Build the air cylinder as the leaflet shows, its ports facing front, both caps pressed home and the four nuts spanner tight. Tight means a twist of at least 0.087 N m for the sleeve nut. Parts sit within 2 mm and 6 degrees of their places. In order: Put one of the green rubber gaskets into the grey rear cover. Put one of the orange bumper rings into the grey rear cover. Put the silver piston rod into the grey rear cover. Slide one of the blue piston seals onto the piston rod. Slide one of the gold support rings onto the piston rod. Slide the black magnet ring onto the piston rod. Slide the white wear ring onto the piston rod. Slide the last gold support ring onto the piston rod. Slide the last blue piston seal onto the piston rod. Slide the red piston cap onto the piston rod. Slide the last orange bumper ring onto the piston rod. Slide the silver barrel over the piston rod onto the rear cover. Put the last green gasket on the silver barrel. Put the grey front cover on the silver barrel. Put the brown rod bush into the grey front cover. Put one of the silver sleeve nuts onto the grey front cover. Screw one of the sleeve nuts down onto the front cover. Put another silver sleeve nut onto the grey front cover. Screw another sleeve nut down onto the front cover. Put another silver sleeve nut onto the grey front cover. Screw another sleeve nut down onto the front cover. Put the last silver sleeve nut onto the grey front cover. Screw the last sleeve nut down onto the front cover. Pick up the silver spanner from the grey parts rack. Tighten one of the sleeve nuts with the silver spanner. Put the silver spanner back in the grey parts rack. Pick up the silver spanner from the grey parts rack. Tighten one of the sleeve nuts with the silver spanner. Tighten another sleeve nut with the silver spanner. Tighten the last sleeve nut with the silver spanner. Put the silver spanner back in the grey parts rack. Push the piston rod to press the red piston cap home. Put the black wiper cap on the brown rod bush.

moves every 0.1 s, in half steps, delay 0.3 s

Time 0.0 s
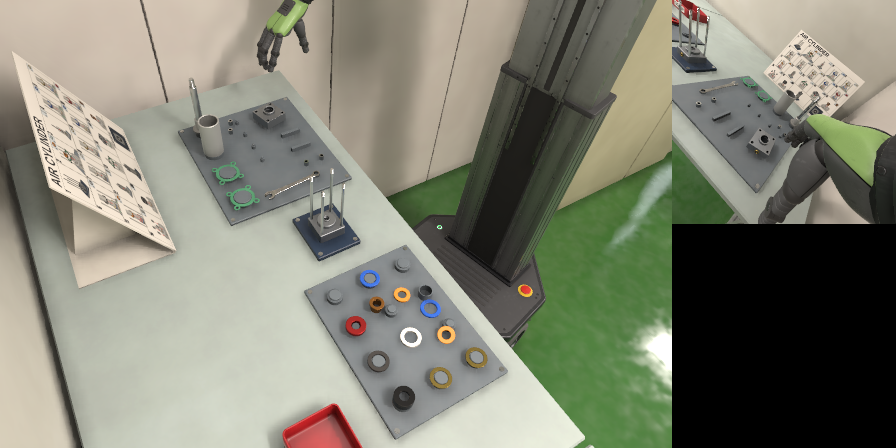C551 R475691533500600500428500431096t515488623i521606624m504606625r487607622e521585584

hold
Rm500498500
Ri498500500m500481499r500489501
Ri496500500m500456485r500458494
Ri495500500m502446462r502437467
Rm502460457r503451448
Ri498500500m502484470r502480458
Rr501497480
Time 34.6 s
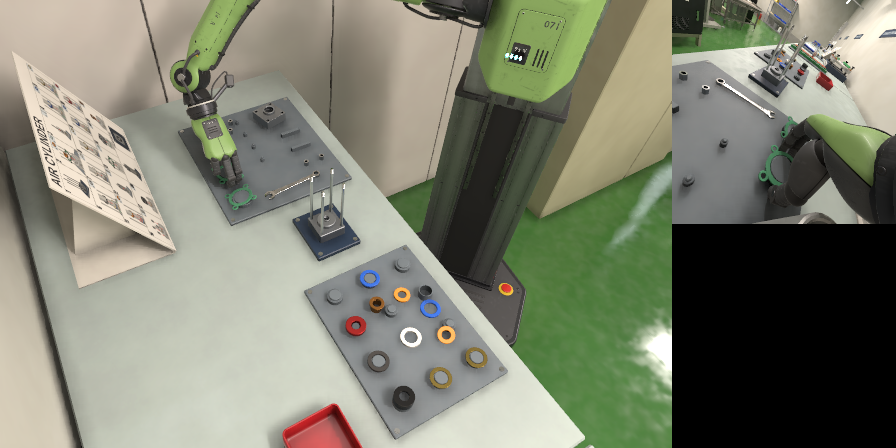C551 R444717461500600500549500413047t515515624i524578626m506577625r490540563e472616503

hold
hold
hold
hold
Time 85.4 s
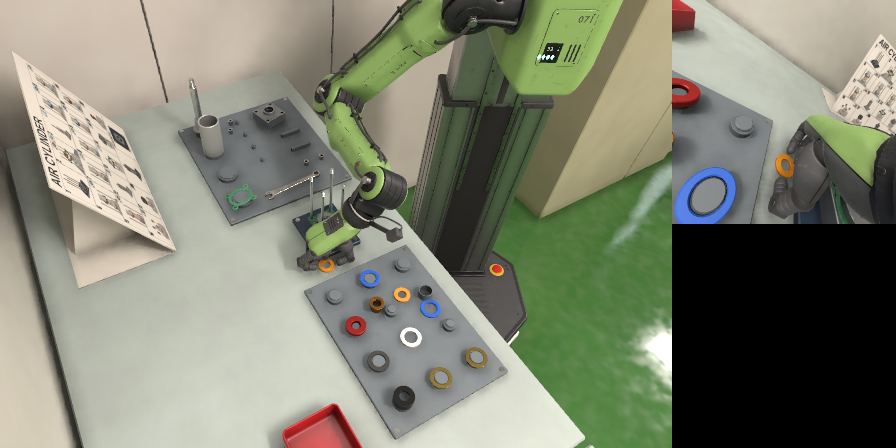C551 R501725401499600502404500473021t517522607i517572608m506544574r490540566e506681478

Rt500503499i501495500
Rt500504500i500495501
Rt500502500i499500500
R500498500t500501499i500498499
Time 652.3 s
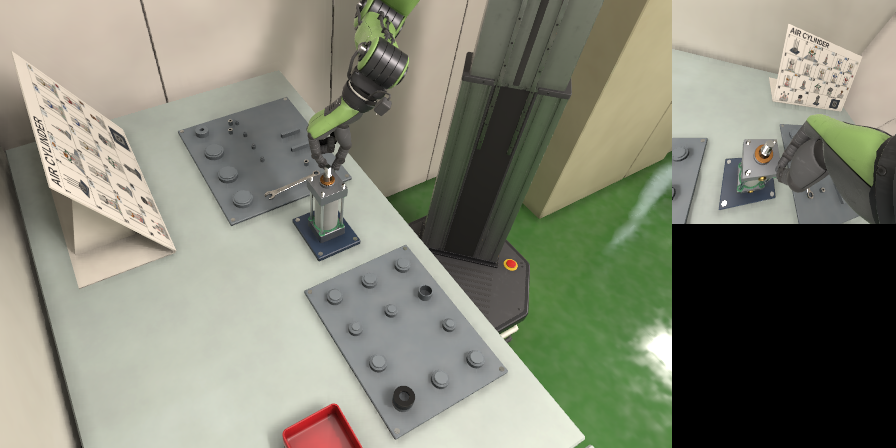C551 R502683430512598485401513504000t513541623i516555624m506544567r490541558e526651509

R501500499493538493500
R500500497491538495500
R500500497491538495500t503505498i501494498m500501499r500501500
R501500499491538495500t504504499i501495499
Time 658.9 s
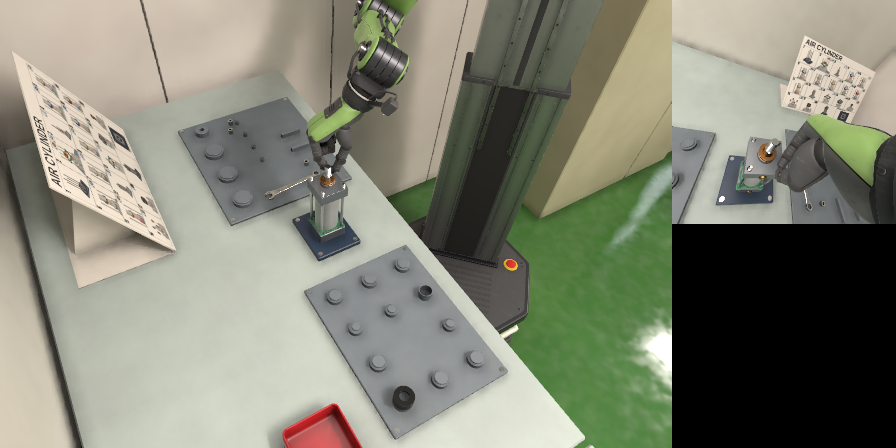C551 R502683430511599487401511495000t515539623i516554624m506544564r490542557e526650510

R501500501500500500500t499501500i500498500m500499503
hold
R500502500m500500501r500500501
Rt500499500i500499499m500500502r500500502
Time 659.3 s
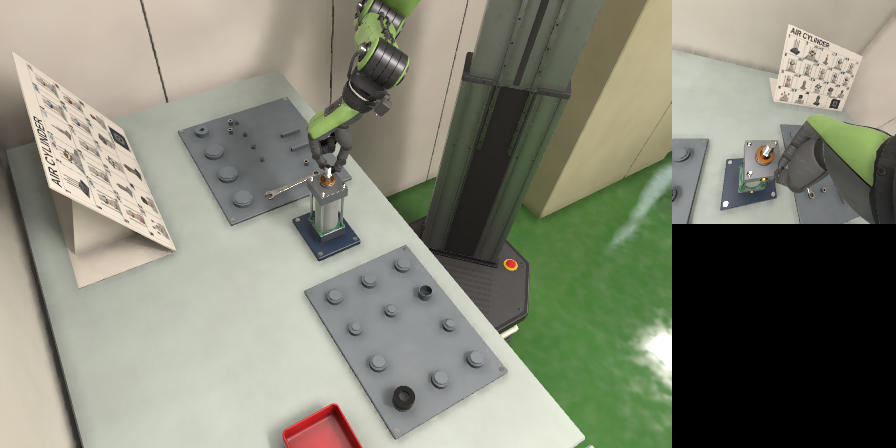C551 R503682430512598485401513504000t515538623i516556625m507544566r490541559e526651509

Rt500495500i499504500m500500504r500499504
Rt500492501i499508501m500500505r500499505
Ri499508501m499500504r500499504
Ri499506500
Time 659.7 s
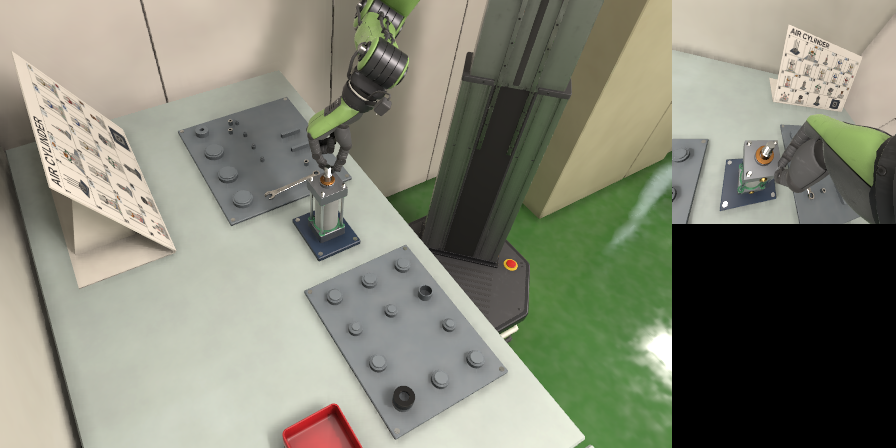C551 R502683430512598485401513504000t515537624i516556625m507544569r490541561e526651509

Rr500500501
hold
hold
hold
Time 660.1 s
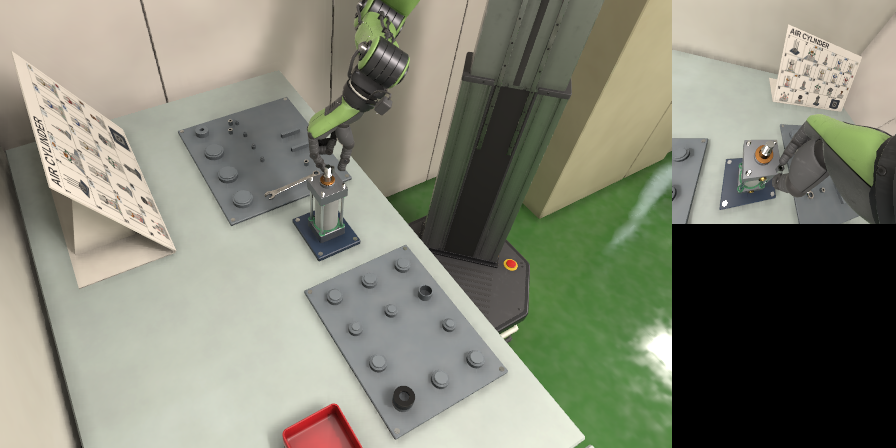C551 R503682430512598485401513504009t515530625i516563625m506544574r490540566e526651509

hold
Rt500505500i500498501
Rt500506500i500496500
Ri500494500
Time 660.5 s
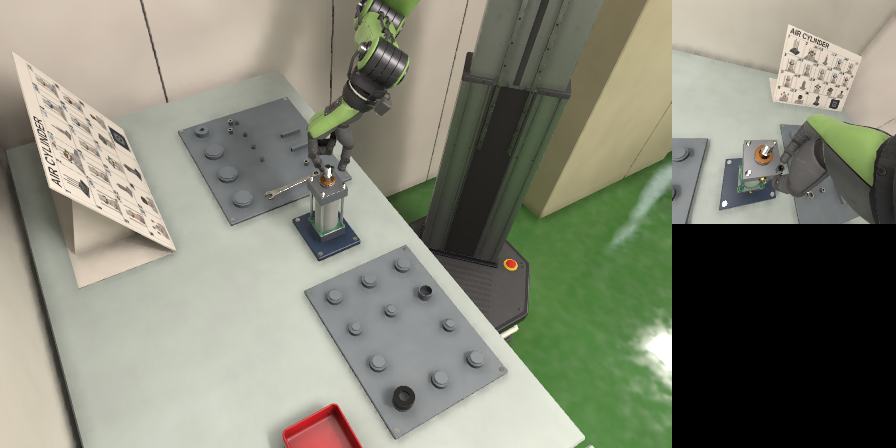C551 R502683430512598485401513504010t515529625i515565625m506544574r490540566e526651509

Rt500503499i500496499
Rt501507498i501493498m500499499r500500499
Rt500502499i500498499m500499500r500501500
Rt501505498i501494498m500499499r500500499
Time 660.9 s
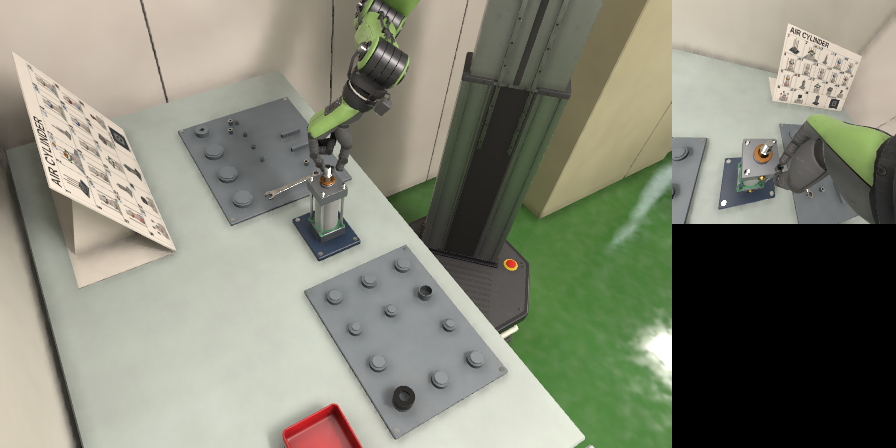C551 R503683431512598485401513504003t515535625i515561626m506544574r490540566e526651509

Rt501509497i502490497m500500497r500500497
Rt501507498i501493498m500500497
R500500500499508499500m500500497r500500497
R501500501496516496500i500495499m500500497r500500497
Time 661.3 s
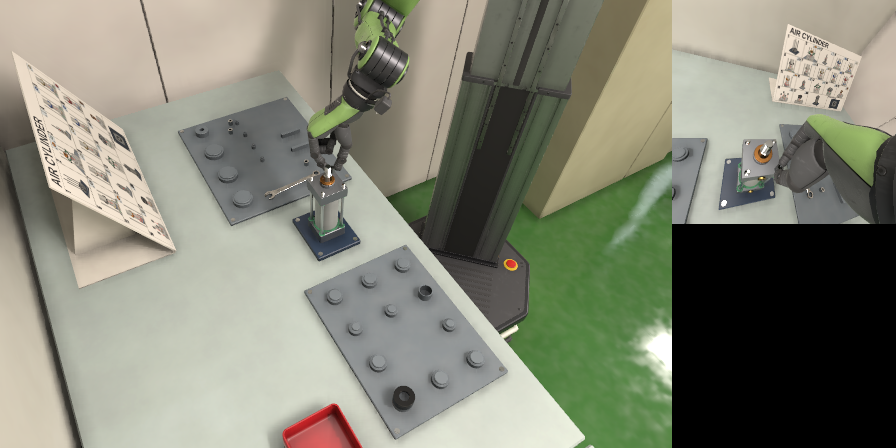C551 R503683430512598485401513504000t515539623i516557624m506543573r490540565e526651509

R501500501494526495500t501506498m500500497
R501500501493532493500i501494498m500500497r500500497
R500500503493536493500t501505499i501495498m500500497r500501497
R500502503493538493500t502504499i501496498m500500497
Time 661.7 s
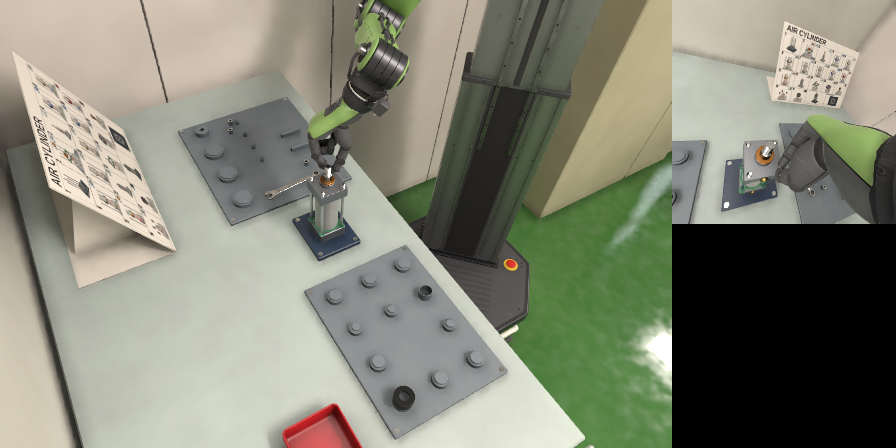C551 R503683430512598482402514511000t515540623i516555624m506544569r490540561e527651508

R501502501493538493500t501503500i500497499m500500497
R503502503494536495500t501503499m500501498r500501499
R501502501496532496500
R500502500496524496500t501502499i501497499m500500501r500501500
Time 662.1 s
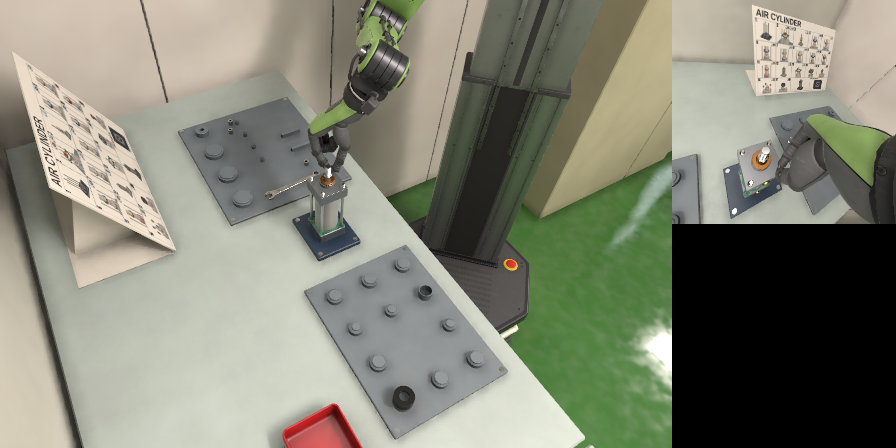C551 R503683430511596473409520535000t514540623i517555624m507544566r490541558e528652505

R501502499497514497500t501502500i500498500r500500501
Rm500500502r500500502
R500502500500500500500
Rm500500502r500499502
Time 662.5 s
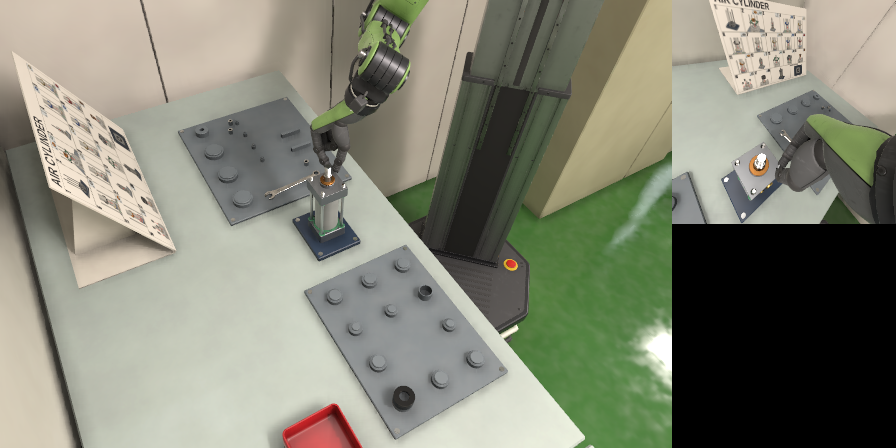C551 R503682430507594468418524552000t515540623i516556624m507544565r490542557e529652503

Rt500501500i500499500
Rt500499500r500500501
Rt500499500i500501500r500501500
Rt500496500i500504500
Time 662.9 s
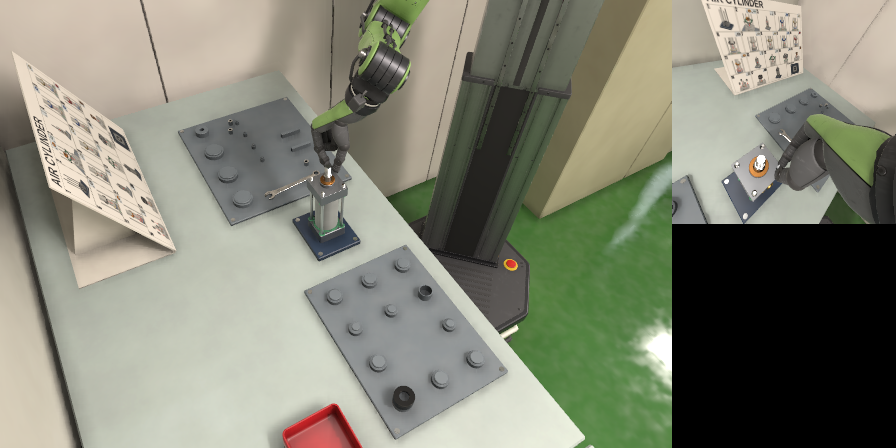C551 R503682430507594468419524553000t515539624i516556625m507544567r490541560e529652503

Rt500495500i499506500m500499501r500500501
R500504497t500493500i499506500m500499503r500499503
Rt500494500i499504500m500499505r500499504
Rm499500504r500499504
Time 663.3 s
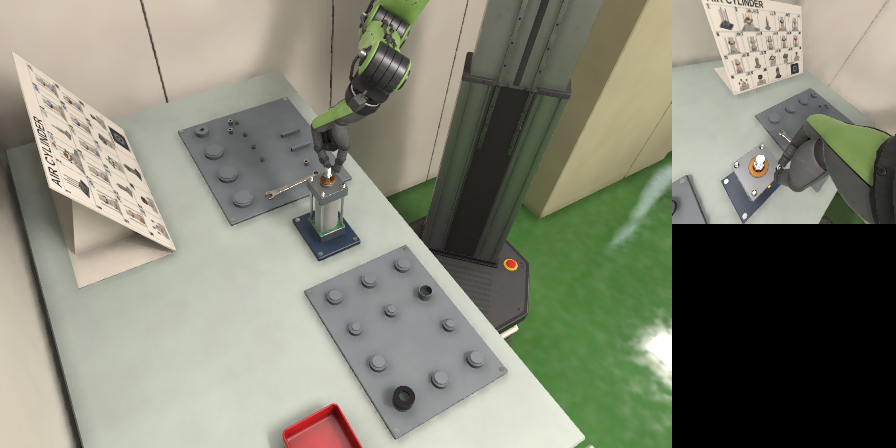C551 R503682430507594468419524553001t515536624i516559625m507544568r490542560e529652503

Ri500501500m499500503r500499503
hold
Rm500500501
hold
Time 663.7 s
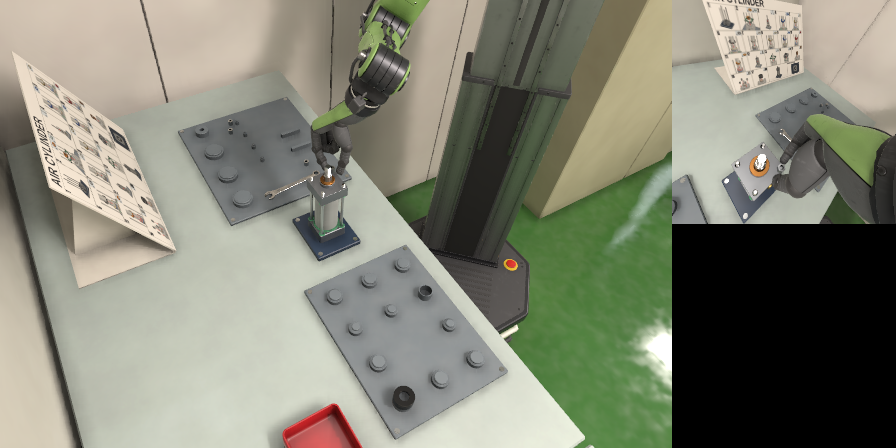C551 R503683430507594468419524553009t515530624i515564625m507543572r490541564e529653503

hold
R500500500501492501500i500499500
R500500500503482503500t501505499i501495499m500500499
R499500499504472504500t500499500i500499500m500500501
R499500499506464505500t500503499i500496499m500500499
R500500497509462505500t499498501i499502501m500500501
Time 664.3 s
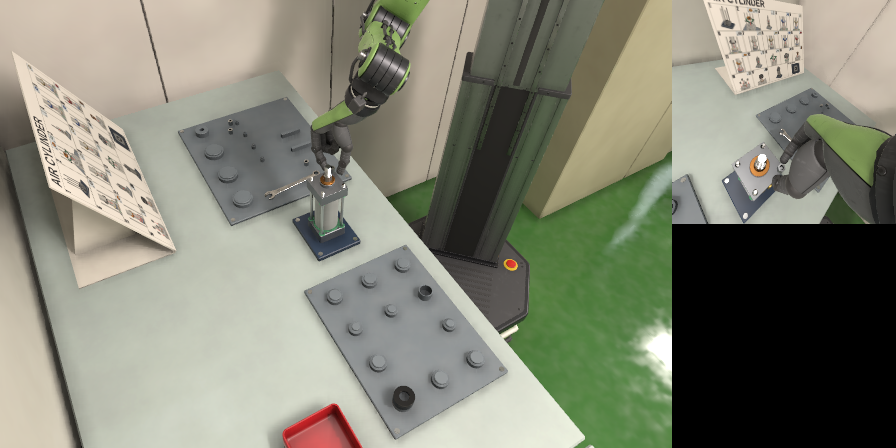C551 R503683430508595469417523550009t515530624i515564625m506543574r490540566e529652504

R500500497509462505500t500499501
R498500496507462507500
R500500494507460507500i500501500
R501498496509462508500
